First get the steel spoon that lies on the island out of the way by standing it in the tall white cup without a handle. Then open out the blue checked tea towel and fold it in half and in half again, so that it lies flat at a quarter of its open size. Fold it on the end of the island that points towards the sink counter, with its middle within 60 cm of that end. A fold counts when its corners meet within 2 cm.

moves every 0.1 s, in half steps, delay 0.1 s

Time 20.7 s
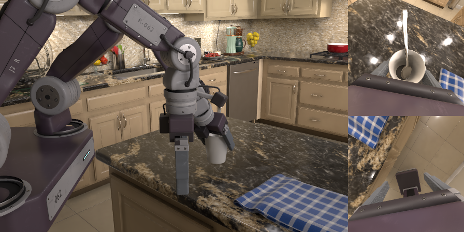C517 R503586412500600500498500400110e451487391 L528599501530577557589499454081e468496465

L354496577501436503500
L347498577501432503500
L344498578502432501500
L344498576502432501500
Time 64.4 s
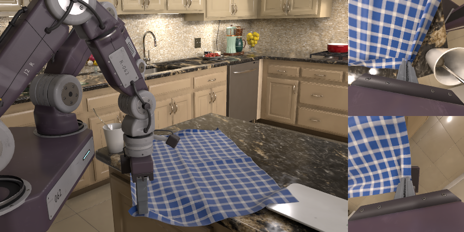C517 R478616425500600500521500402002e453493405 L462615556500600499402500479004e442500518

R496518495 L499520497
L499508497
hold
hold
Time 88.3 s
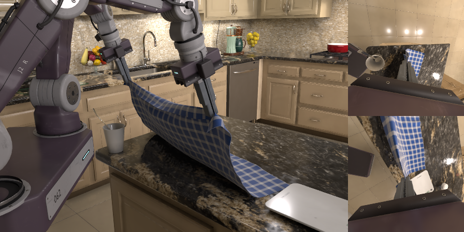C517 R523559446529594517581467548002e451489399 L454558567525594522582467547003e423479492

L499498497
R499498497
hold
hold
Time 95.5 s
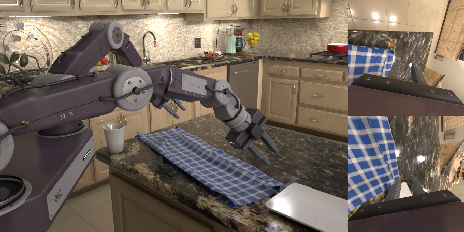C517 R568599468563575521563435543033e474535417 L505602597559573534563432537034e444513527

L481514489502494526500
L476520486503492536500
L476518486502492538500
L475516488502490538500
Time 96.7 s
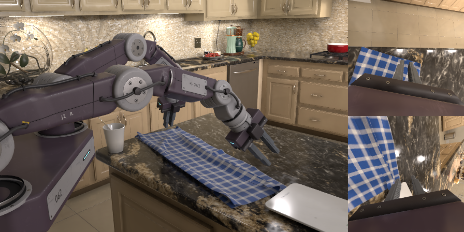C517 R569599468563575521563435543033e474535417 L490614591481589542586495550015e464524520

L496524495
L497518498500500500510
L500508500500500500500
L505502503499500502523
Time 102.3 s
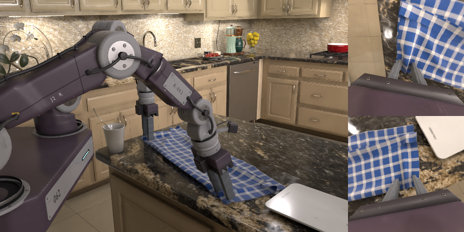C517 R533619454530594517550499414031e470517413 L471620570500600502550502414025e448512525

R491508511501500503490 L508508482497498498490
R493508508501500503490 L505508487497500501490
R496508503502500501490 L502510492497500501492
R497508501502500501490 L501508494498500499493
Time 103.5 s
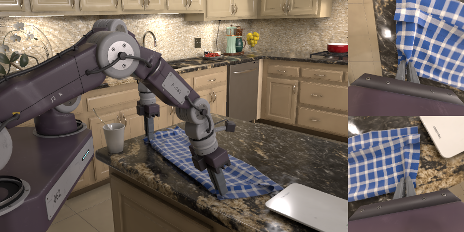C517 R532619456530594518550500414005e470517414 L472620568500600501551501414008e448511524

hold
R501492498 L502490497
R504474500500500500500 L507468499
R517448507504500493500 L518440508500500496500
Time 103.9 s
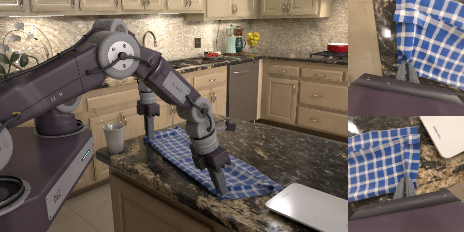C517 R532617456530594517550500414005e469516414 L473617568500600501551501414006e448510523

R528424516507500488500 L528420516505500491495
R540406522512500482500 L540406522508500486500
R554398530516500475500 L552400529510500483500
R565398536517500470500 L564398538512500479500
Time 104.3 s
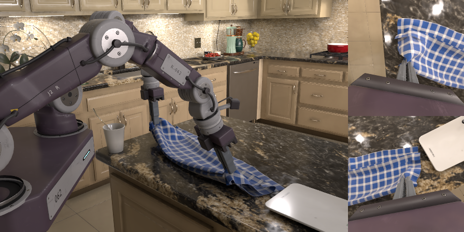C517 R541599461542588525550500414005e466510411 L482599573509599506551500414004e447503519

R571402542517500469500 L571402542512500479500
R571408542517500469500 L571410542512500479500
R566418537517500470500 L566418537512500479500
R554432530516500472500 L556432531511500481500
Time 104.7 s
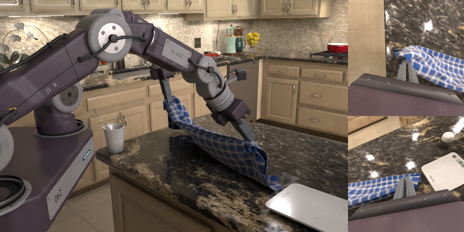C517 R556580470559573534551500414005e466509411 L497579582523596514551500414004e448503518

R540446522514500478500 L542448523509500484500
R521470512508500486500 L523470513
R506488501503500495500
hold
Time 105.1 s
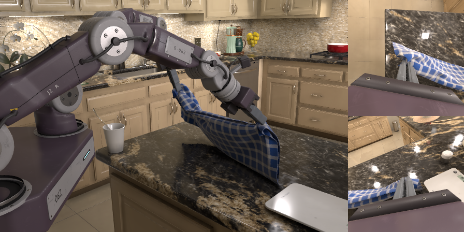C517 R562573474566565539551500414005e467510412 L503573585529594517551500414004e449505519

hold
hold
hold
hold
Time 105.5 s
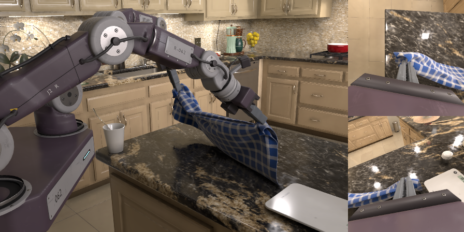C517 R562572473566565539551500414005e467510412 L503573585529594517551500414004e449505519

hold
hold
hold
hold
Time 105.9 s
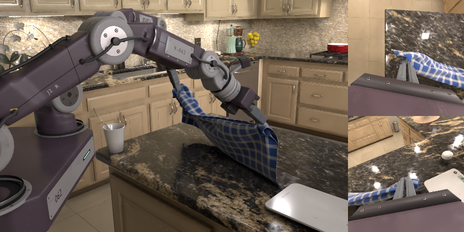C517 R562573473566565539551500414005e467510412 L503573585529594517551500414004e449505519

hold
hold
hold
hold
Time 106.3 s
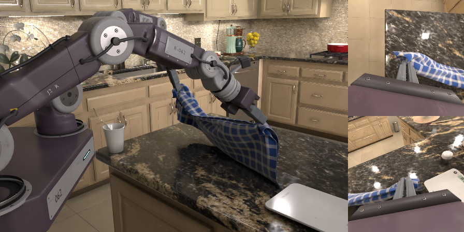C517 R562573473566565539551500414005e467510412 L503573585529594517551500414004e449505519

hold
hold
hold
hold
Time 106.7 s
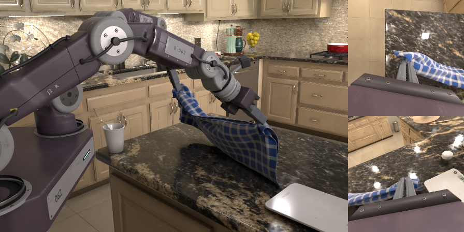C517 R562573473566565539551500414005e467510412 L503573585529594517551500414004e449505519

hold
hold
hold
hold
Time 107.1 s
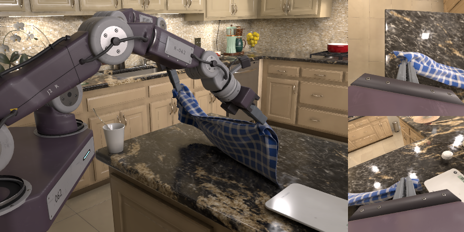C517 R562573473566565539551500414005e467510412 L503573585529594517551500414004e449505519

hold
hold
hold
hold
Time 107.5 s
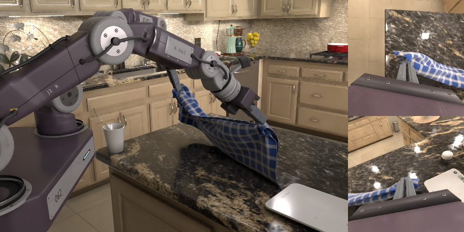C517 R562573473566565539551500414005e467510412 L503573585529594517551500414004e449505519

hold
R488504489498500503500 L487494495
R473512478494500510500 L472498489
R448536462490500517500 L446524474497500505500
R426560452487500523500 L424554460492500514500
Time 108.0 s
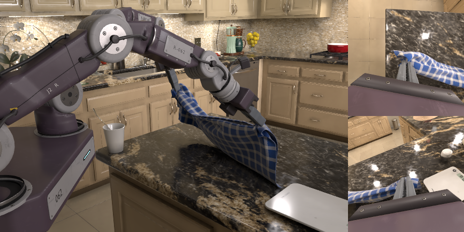C517 R558575471563569537551500414005e465507410 L499573584529594517551500414004e446501517

R416584446485500526500 L412580453488500521500
R415598448483500530500 L409598449486500524500
R420608451482500529500 L414610450485500526500
R426610456482500529500 L419612453485500526500
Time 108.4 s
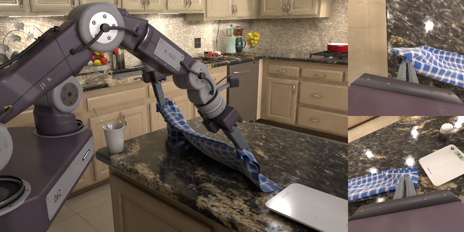C517 R542593460548583529551500414005e464505409 L481592574515598509551500414004e443499517

R438600463484500528500 L429606458487500523500
R450586470487500523500 L443594466490500517500
R464564478490500517500 L460572473492500514500
R478544486494500510500 L473548483497500510500
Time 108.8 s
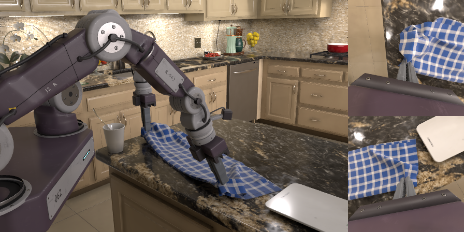C517 R530614453533592519551500414005e467511412 L468614567501600500551499414004e445506523

R489524491497500505500 L485528490499500506500
R492514493 L494514494
hold
R497502498 L498502499
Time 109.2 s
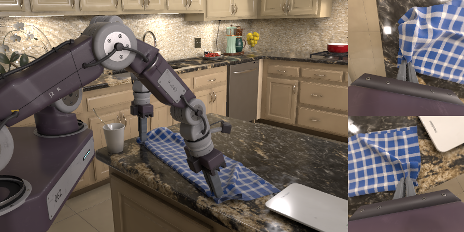C517 R528619452530594517551500414005e468513412 L465620565497600499551500414004e446509524

hold
hold
hold
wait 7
R501504494500500500510 L495502502500500500511
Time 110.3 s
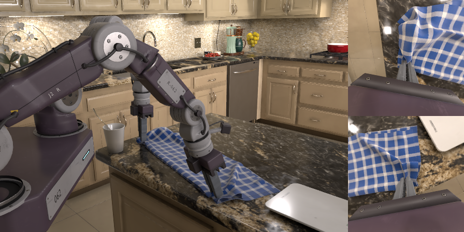C517 R528619452530594517551500414005e468513412 L465620565497600499551500414004e446509524

R504504489500500500525 L492504507500500500526
R506504485 L489504512
R507504483499500502536 L490502513500500500515
R508504482 L490502513
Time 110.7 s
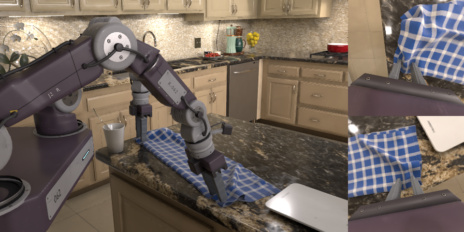C517 R529619450530594517551500414045e469513411 L463620567497600499551501414045e445510525

R508504482500500500510 L490502513498500499510
R507502483 L490502513
R506500485 L493500512
R506492490 L496492507
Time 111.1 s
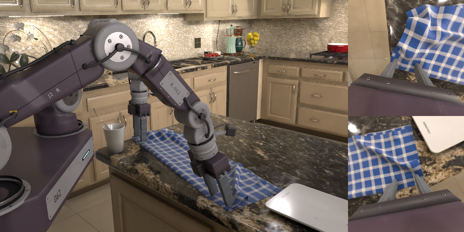C517 R531619447530594517551500414054e470513410 L462620570497600498551500414054e444511526

R503478495 L497478501
R499442497 L498442499
R497416496 L498416499
R496438495 L497436496
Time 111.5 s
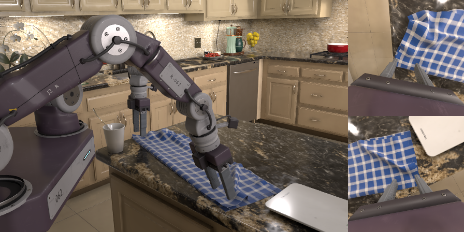C517 R531609446530594517551500414055e467507407 L462610571497600498551500414055e442506523

R497476498 L497474496
R500498500 L500496500500500500500
L500502500
hold
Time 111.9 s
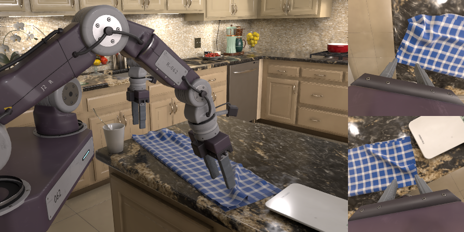C517 R531606446530594517551500414055e466506407 L462607571497600498551500414055e442504522

hold
hold
hold
hold
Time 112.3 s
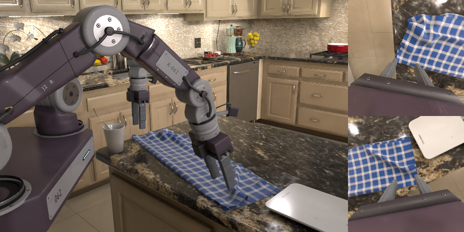C517 R531606446530594517551500414055e466506407 L462607570497600498551500414055e442504522

hold
R497506496501500498497 L503504504502456501496
R497512494503500495500 L505512507502412501500
R497514494504500493500 L504516509503396499500
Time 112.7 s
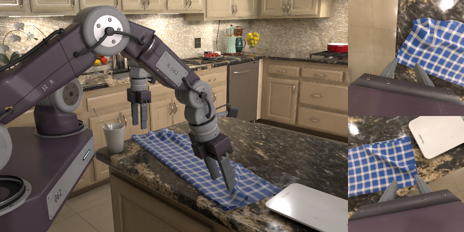C517 R531607446531593518551500414052e466506407 L463608571497600498575501433051e442506523

R497514494504500493500 L503514511504394500500
R497514494506500494500 L506514510504394500500
R497514496506500494500 L506514510504394500500
R497514496504500493500 L506516510503394499500
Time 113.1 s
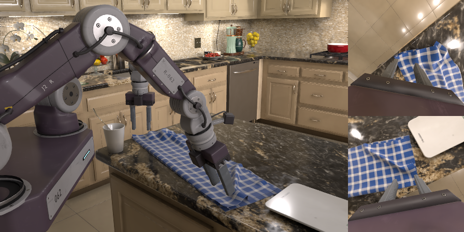C517 R531611445535591521551500414052e466505406 L464612574498600499600502505051e443509526

R496516495503500495500 L506516510503400499500
R496526495502500497500 L502526505502438501500
R497536496 L499534502502478501500
R499534497 L498532499
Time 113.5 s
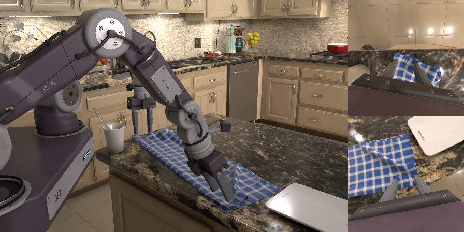C517 R530616445538590522551500414052e468508407 L465618576498600499586502551051e444514528

R499524497 L499522497501500498500
R499510497 L497510496
R497508498500500500490 L497508496500500500490
R495508504499500502490 L501508498499500502490
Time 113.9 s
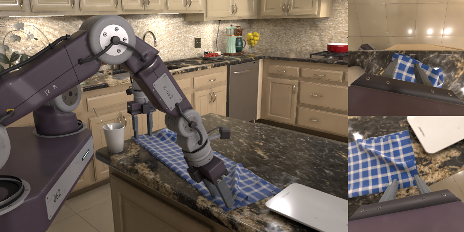C517 R531619445539589522551500414052e469510408 L465620576499600500586501551051e444515529

R492508507499500502490 L503508499499500502490
R489508512501500503490 L504508500
R490508515501500503490 L504508500499502502490
R490508515501500503490 L504508500499502502490
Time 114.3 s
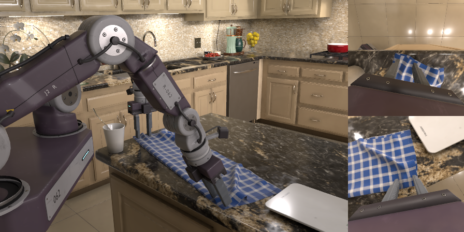C517 R530619446539590522551499414032e468510409 L465620576499600500586501551031e445516529

R490508513501500503490 L504508500498500499490
R490508513501500503490 L504508500498500499490
R490508510499500502490 L503506499499500502490
R492508507499500502490 L503508499499500502490
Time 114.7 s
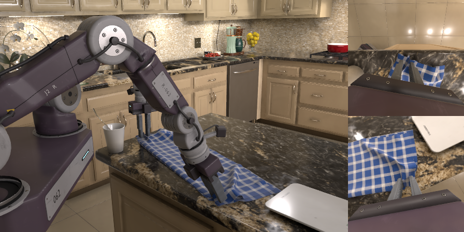C517 R528619449538590522551499414023e467510410 L466620577499600500586501551012e445517529

R495508504501500503490 L503508499500500500494
R497508501502500501492 L503508499500502500494
R498508499502502501493 L501506498
R497508501499500502493
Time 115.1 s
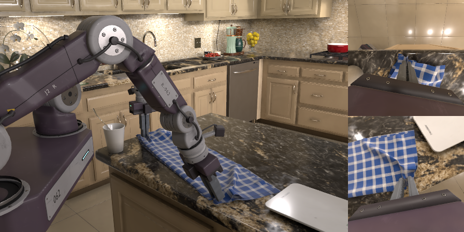C517 R528619449539589523551500414006e467510411 L466620577498600500586502551003e445517529

R498508499499500502500
hold
hold
hold
hold
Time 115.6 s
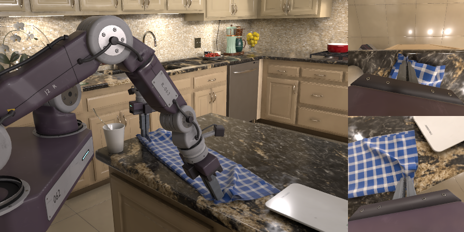C517 R528619449539590522551500414006e467510411 L466620577498600500586502551003e445517529

hold
R500494500 L501492498499500497500
R503478502 L504474500
R514450508504500497495 L510452506501500498500
R520430509505500496500 L512440507
R514450503503500495500 L507456504
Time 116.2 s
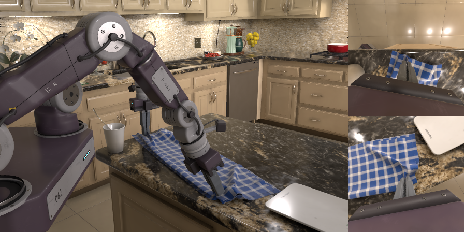C517 R530612451539589523551500414002e465506409 L468614578499600500586500551003e445513527

R504480500
hold
hold
L498498499
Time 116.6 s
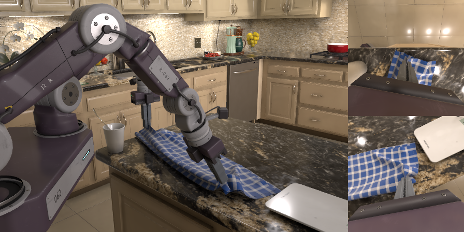C517 R531607452541588524551500414002e464505409 L469610578499600500586501551003e445513527

hold
hold
hold
hold
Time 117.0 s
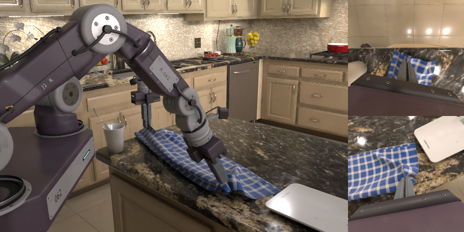C517 R531608452541588524551500414002e464505408 L469610579499600500586501551003e445513527

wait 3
R501500498
hold
hold
R498498499
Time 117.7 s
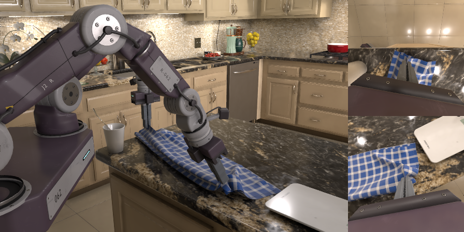C517 R532608452541588524551500414002e464505409 L469610579499600500586501551003e445513527

hold
R491514495498500503500 L496512495
R483544489495500509500 L489536491
R480558487494500510500 L485548490
R483548489494500510500 L487542490
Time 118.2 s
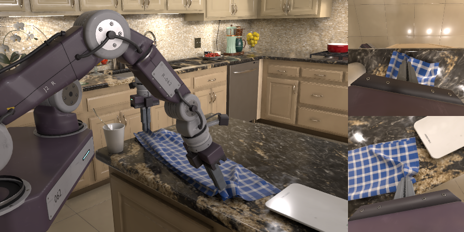C517 R529615450536591521551500414002e467509410 L467616577499600500586501551003e445515528

R491528491495500509513 L490526492501500498512
R497512489497500505500 L490512492
R502506485499500502530 L489502491500500500528
R504504484 L487502490
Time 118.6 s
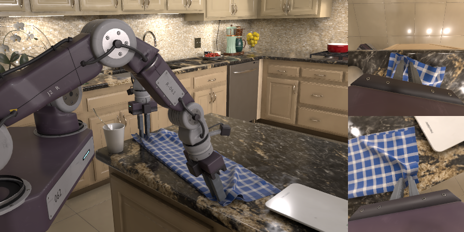C517 R529619449533593519551500414032e468511410 L465620576500600500586500551031e444515528

R507502483499500502521 L489502491500500500520
R508504482 L487502490
R508498486500500500500 L489498491
R503486490 L492486493
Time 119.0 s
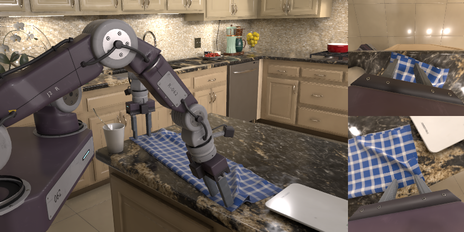C517 R530619446532593519551500414053e469511409 L463620575500600500586500551051e443513528

R497470496500500500511 L497478494498476495513
R492454502 L498476487497436485500
R491458504 L496480482494406478500
L496482479491396475500
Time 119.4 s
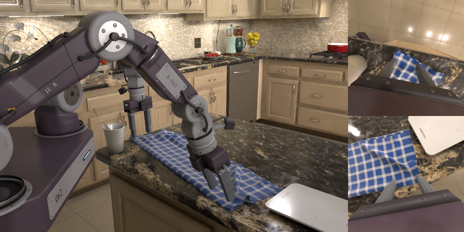C517 R530612446532593519551500414064e467507407 L463616573509600500559495581064e439508526

R497494498 L496482482492396473500
L497482485494396474500
L497482485493396476500
L495482484493396476500
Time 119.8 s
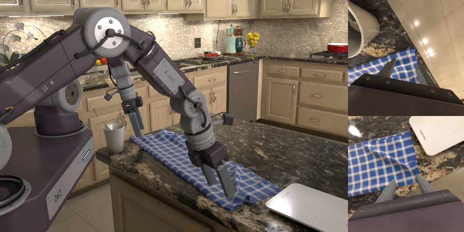C517 R530611446532593519551500414064e466506407 L463613570526596509484495599064e433500522

L493486487495420481500
R498498499 L494492494498460492500
L498498499499490497500
hold
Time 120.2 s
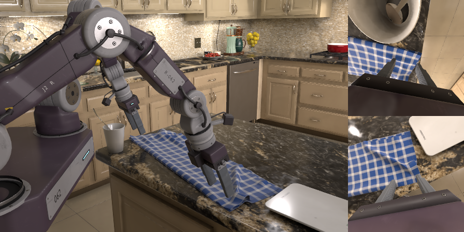C517 R529611446532593519551500414064e466506407 L462611568529594517449500586064e431496519

hold
hold
hold
hold
L502498497
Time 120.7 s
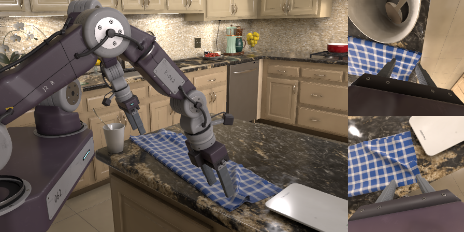C517 R529611446532593519551500414064e466506407 L462611568529594517449500586064e431496519

hold
hold
hold
R502510497498500503500 L499510493490500513500
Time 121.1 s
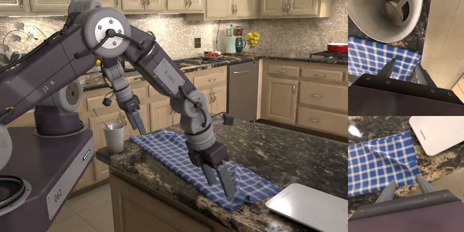C517 R530611446532593519551500414064e466506407 L462611568529594517449500586064e432496519

R506520494496500507500 L499522490482500529500
R508526493496500507500 L497528494483500531500
R506530497 L497530498491500520500
R502528497 L497528498
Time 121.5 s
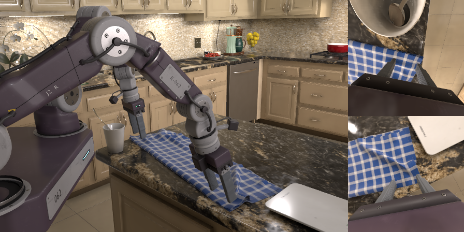C517 R531617446528595516551500414064e470512408 L462617567512599506450501586064e438502522

R497522496 L497522498
R495514497 L495514497
R495510497
R496510500499500502490 L500506496500500500490
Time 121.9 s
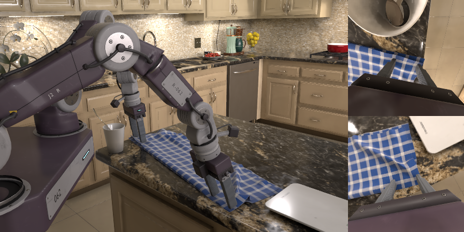C517 R531619445529594517551499414064e470513409 L462620567512599507450500586064e439504523

R492510507501500503490 L505506491500500500490
R490510510501500503490 L509506484498500499490
R488508514 L508506482498500499490
R490508515 L508506482498500499490
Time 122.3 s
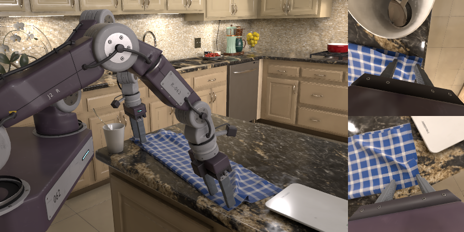C517 R530619447529594516551499414064e470513410 L463620565512599508449499586053e440503522

R490510515 L511506481498500499490
R488510514501500503490 L511506481498500499490
R489508512501500503490 L510506483498500499490
R492508510501500503490 L508506486498500499490
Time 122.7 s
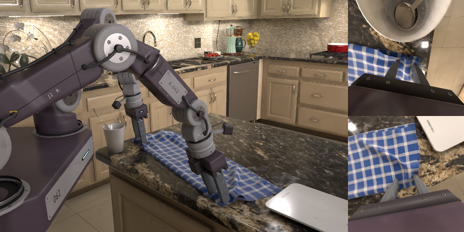C517 R528619450529594516551499414044e469514412 L465620563512599508449499586034e441502521

R495510504502500501490 L504506489498500499490
R496510503502500501490 L501506494498500499490
R496508500501500503490 L502506497498500499490
R497508498501500503490 L502506497498500499490
